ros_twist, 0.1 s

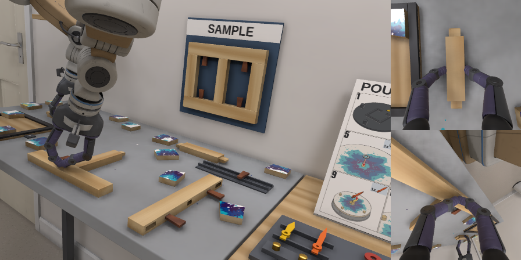R 322 21 851, -15 40 -90, -89 34 30, 0, tips 0 -1 143, 0 8 146. L 414 462 838, -15 38 -91, 93 36 0, 30, tips 0 23 145, 0 -23 146. Base. Camera 187 -614 1125, 57 77 -28, 82 -57 10

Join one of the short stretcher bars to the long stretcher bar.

right_twist: {linear: {x: 0.000, y: 0.000, z: 0.000}, angular: {x: 0.00, y: 0.00, z: 0.00}}
right_gripper: {position: 0.000}
right_thumb: {thumb_x: 0.000, thumb_y: 0.000, thumb_z: 0.000}
right_index: {index_x: 0.000, index_y: 0.000, index_z: 0.000}
left_twist: {linear: {x: 0.006, y: -0.003, z: 0.045}, angular: {x: 0.00, y: 0.00, z: 0.00}}
left_gripper: {position: 0.015}
left_thumb: {thumb_x: 0.000, thumb_y: -0.017, thumb_z: -0.004}
left_index: {index_x: 0.000, index_y: 0.014, index_z: -0.004}
cmd_vel: {linear: {x: 0.000, y: 0.000}, angular: {z: 0.00}}
